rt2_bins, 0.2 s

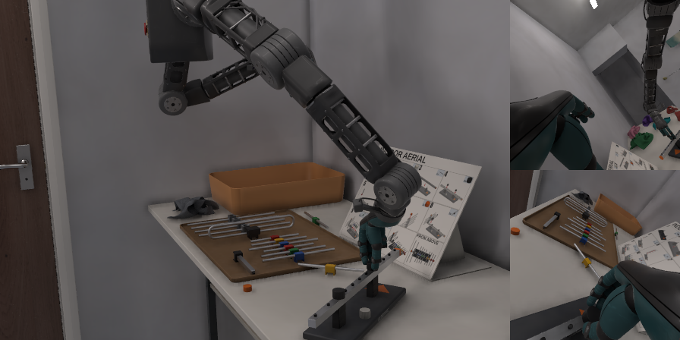R 367 -537 97, -2 1 -100, 1 100 1, 24, tips 15 27 124, 24 64 126, 6 67 125, -10 40 66. L 359 121 459, 25 -66 -71, -24 67 -70, 96, tips 15 12 123, 21 -106 124, 4 -106 125, -13 -107 122. Base. Camera -70 -1809 579, 14 97 -20, 99 -15 -4

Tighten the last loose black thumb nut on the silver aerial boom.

0 128 129 128 128 128 102 213 128 130 128 128 125 128 128 126 128 128 128 128 128 128 128 128 128 128 0 128 128 128 128 128 128 128 128 128 128 128 128 128 128 128
